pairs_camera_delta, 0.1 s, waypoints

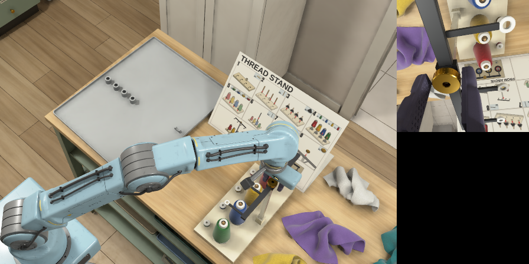R 188 127 1311, -4 54 84, -79 -53 31, 35. Base. Camera 1464, 2 -54 -84

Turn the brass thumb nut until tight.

position x=-4 y=+8 z=-5 rotation rx=+0.7 ry=-19.1 rz=-30.7 | base forward=+0 left=+0 turn_left=+0.0
